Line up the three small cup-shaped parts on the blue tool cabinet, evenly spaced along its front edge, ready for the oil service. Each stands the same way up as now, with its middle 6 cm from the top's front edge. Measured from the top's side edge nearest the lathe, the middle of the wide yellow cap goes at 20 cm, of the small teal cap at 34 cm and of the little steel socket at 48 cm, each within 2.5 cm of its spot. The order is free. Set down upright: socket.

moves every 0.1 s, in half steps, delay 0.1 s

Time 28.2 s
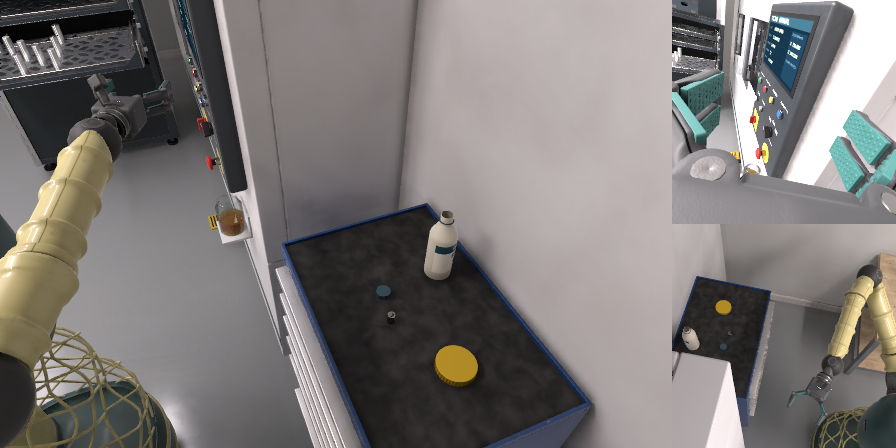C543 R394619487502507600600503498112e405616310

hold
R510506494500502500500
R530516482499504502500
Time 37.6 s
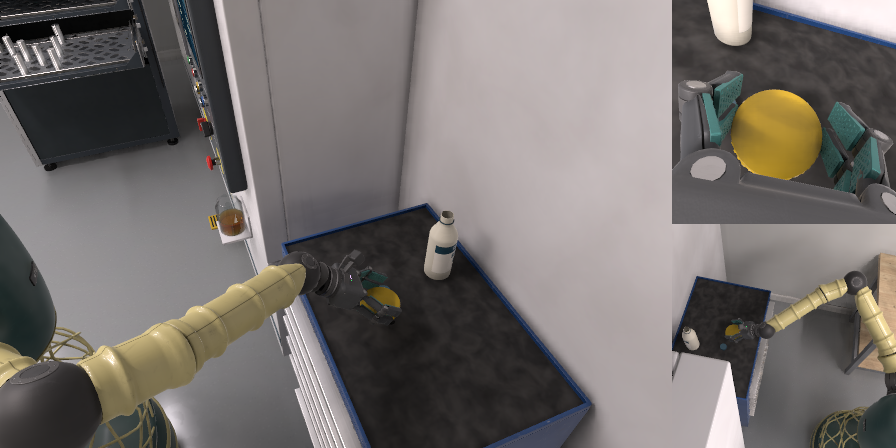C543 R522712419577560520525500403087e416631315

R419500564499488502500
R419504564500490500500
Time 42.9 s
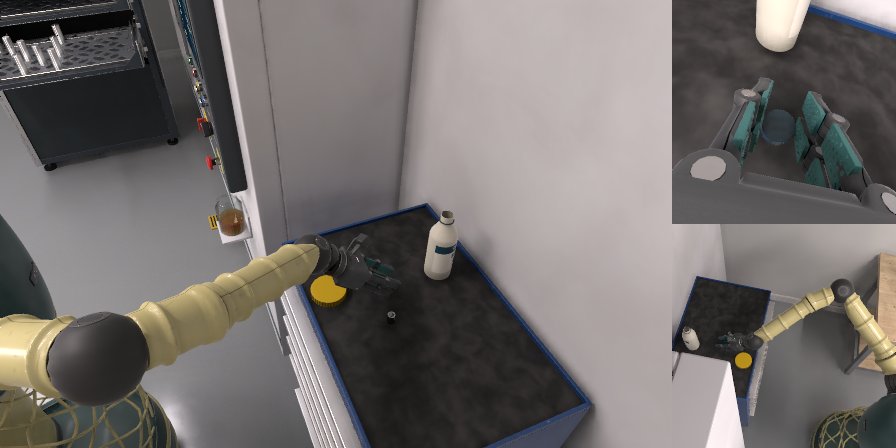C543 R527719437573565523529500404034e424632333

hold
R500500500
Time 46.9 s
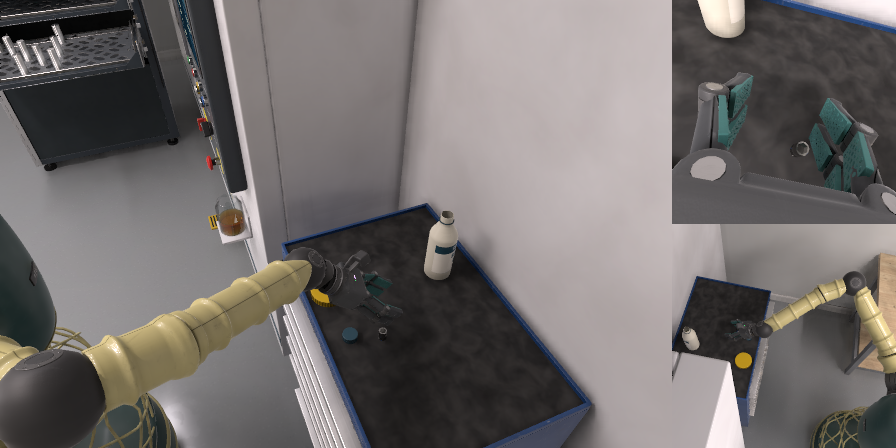C543 R525713417574565516520500402072e417629317

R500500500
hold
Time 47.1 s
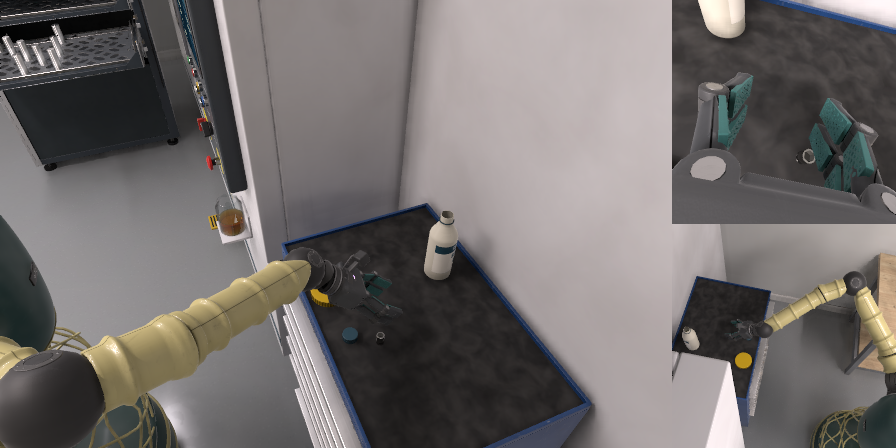C543 R525713417575565516520500402072e417630317

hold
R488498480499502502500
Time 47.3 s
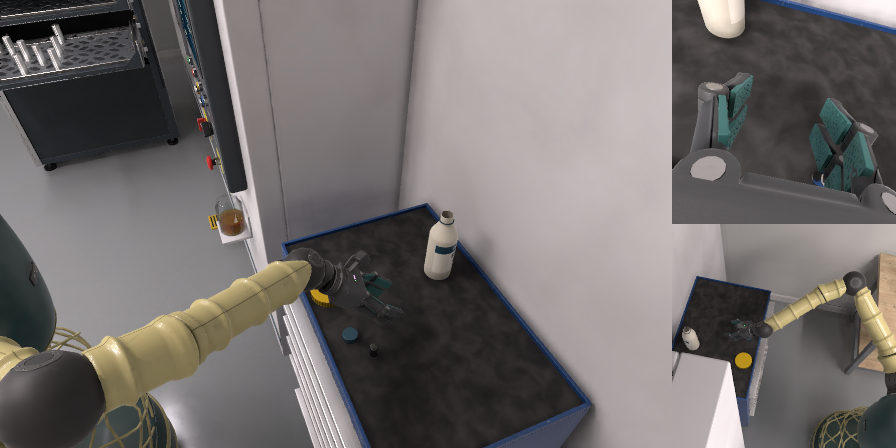C543 R525713417575565516520500402072e417630317

R476496456499504502500
R464494431499508502500
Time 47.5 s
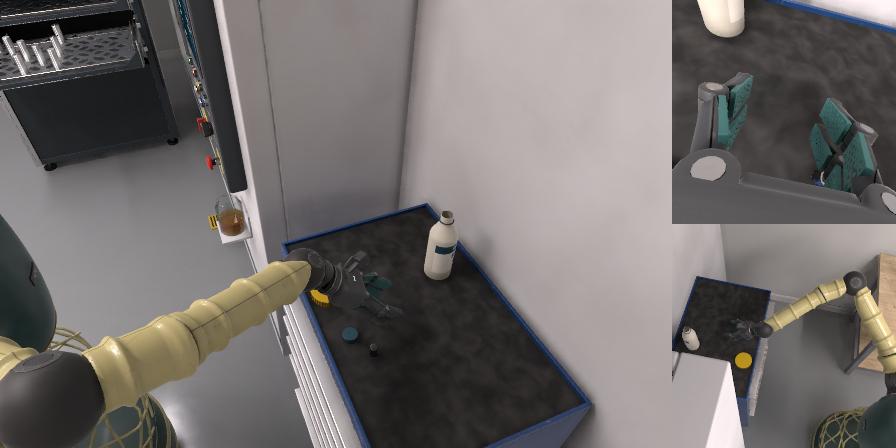C543 R525713415574565515520500402072e416630316

R457498419500512504500
R462502430500510504500
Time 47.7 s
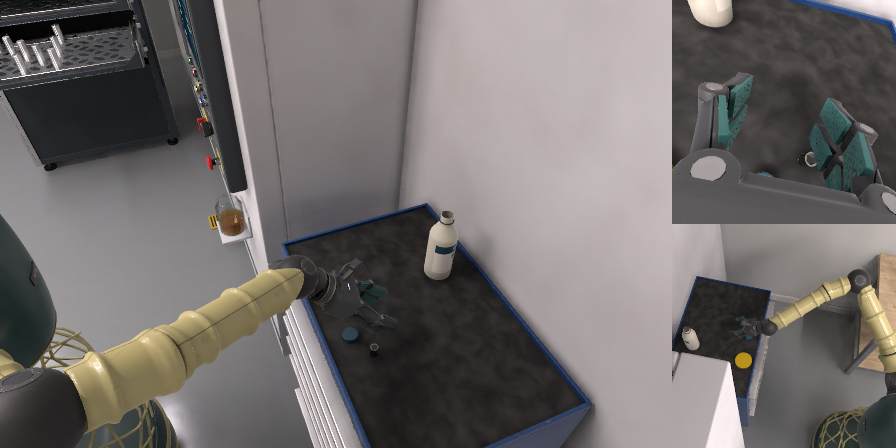C543 R521713408574566513517500401072e412630309

R472504449499506502500
R484504474
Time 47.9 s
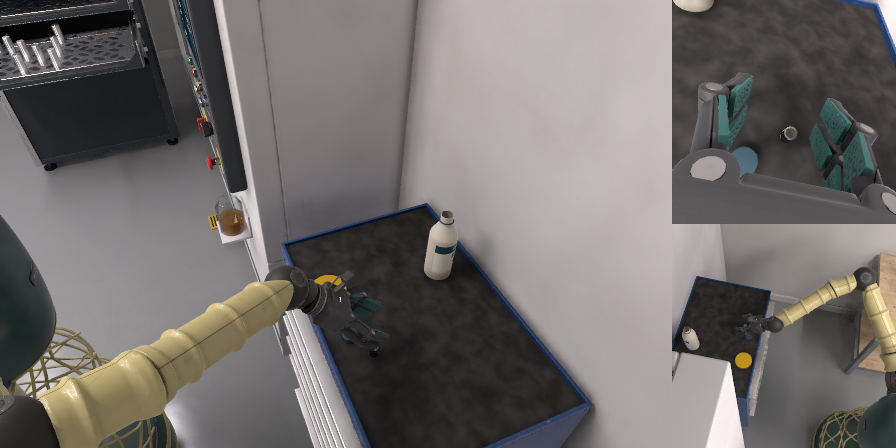C543 R517713400574567510513501401072e408631302

hold
hold
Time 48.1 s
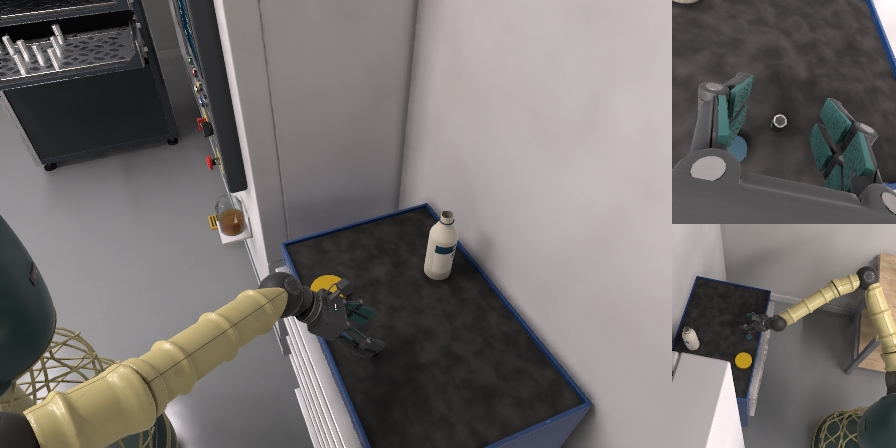C543 R515713396574567509512500401072e407632299

hold
R499498502
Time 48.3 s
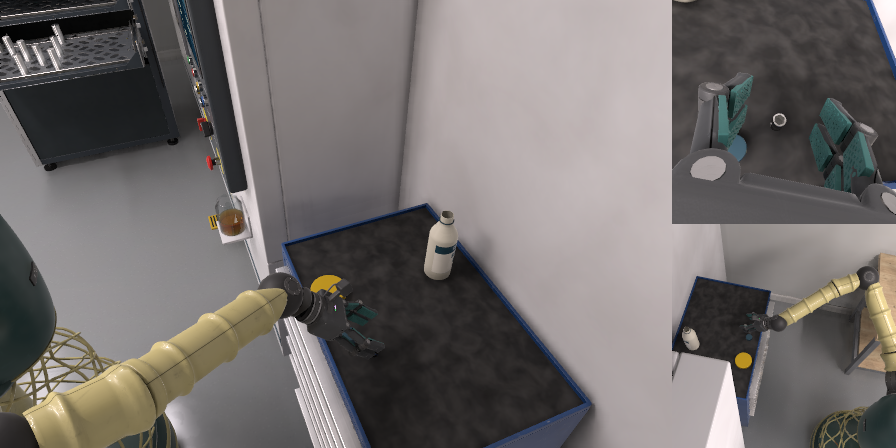C543 R515713396574567509512500401072e407632299

hold
R504510500
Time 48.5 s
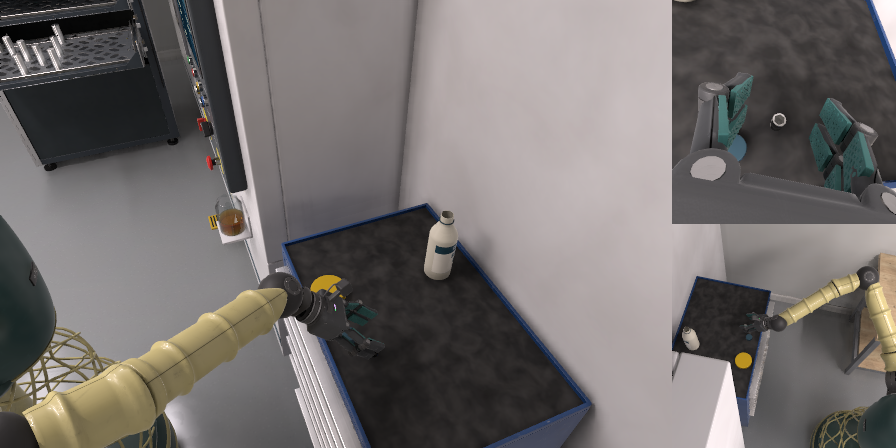C543 R515713396574567509512500401072e407632299

R513528498
R519540499
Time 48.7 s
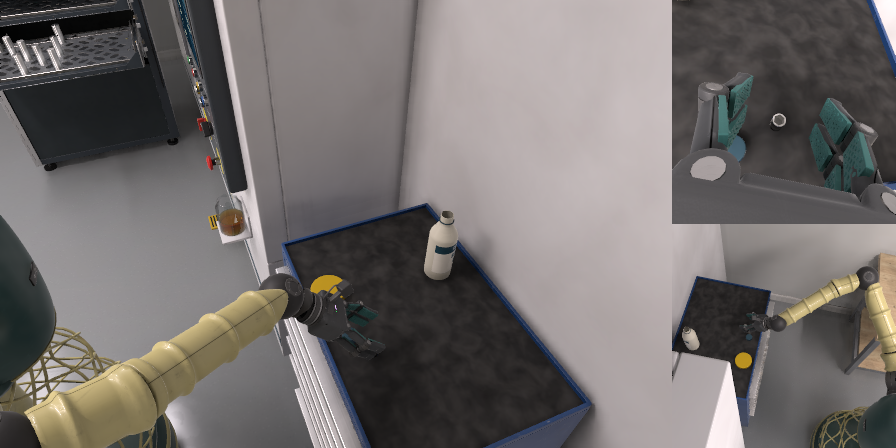C543 R516715396574567509512500401072e407632300

R521544500
R517536502
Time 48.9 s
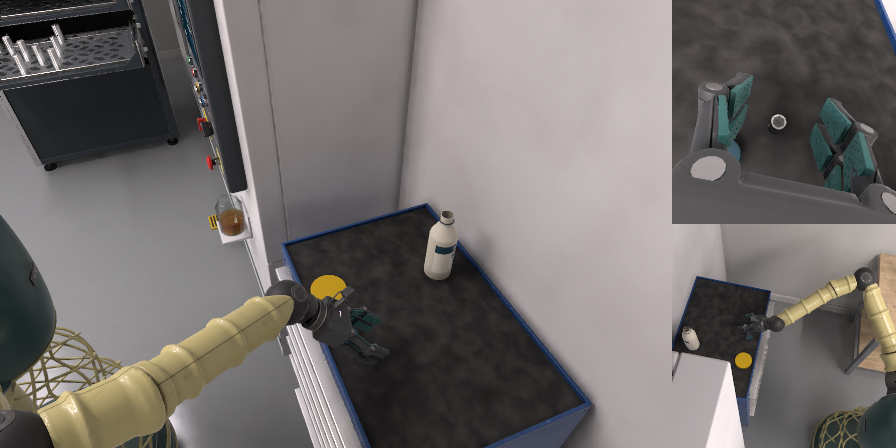C543 R518720396574567509512500401072e409634301

R512526504500500500500
R505514503
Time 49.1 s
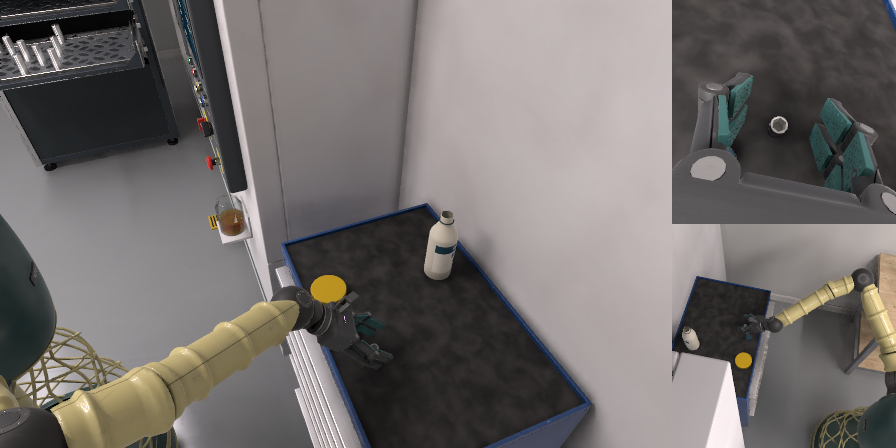C543 R520724396574567509512500401072e410635302

hold
hold
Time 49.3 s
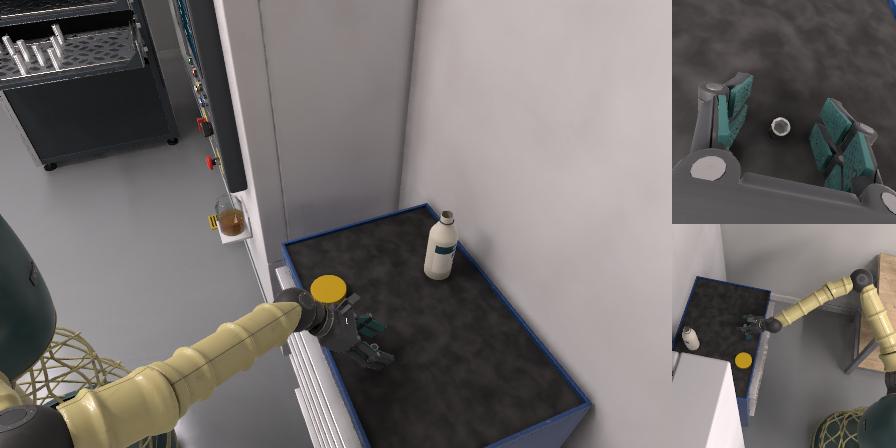C543 R520725396574567509512500401072e411636303

hold
R499498502500500500460
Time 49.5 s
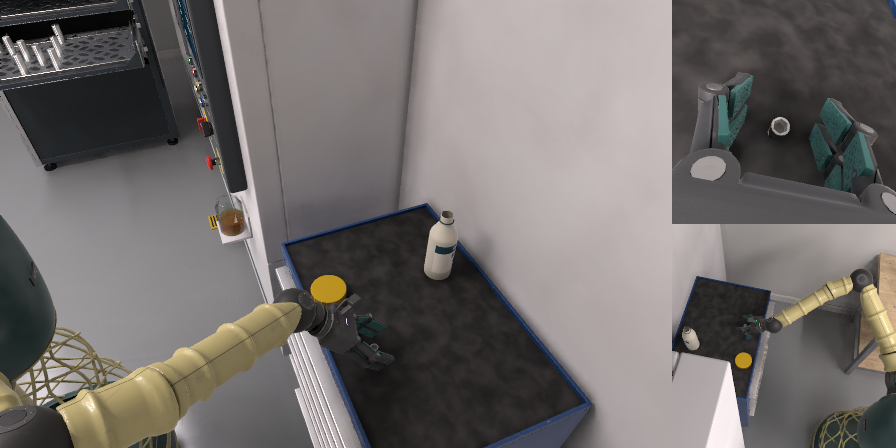C543 R520725396574567509512500401072e411636303

R499498502500500500460
R500498500500500500460
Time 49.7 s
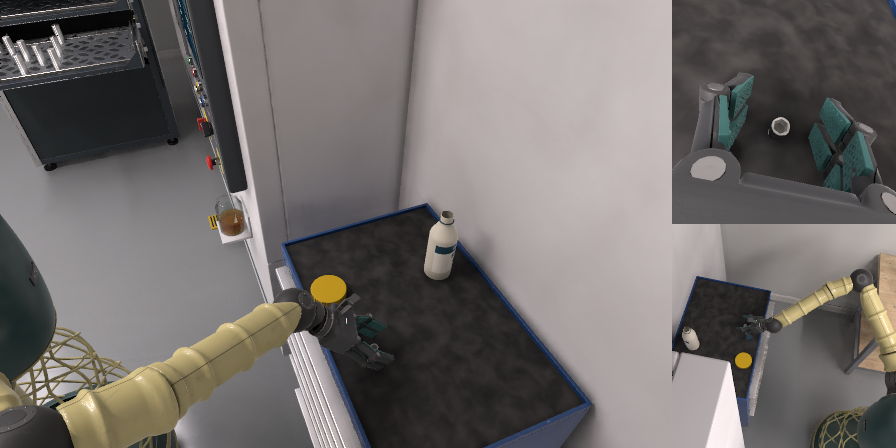C543 R520725396574567509512500401064e411636303

R500500500500500500460
R499500502500500500478
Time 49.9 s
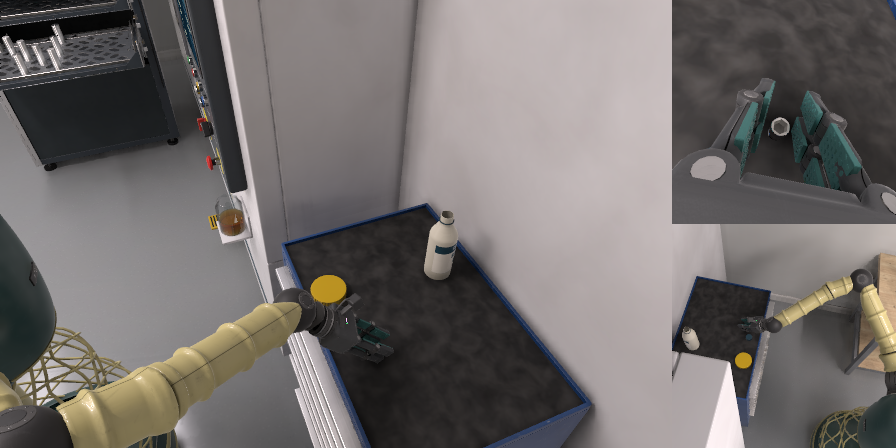C543 R520725396574567509512500401026e411636303

hold
hold
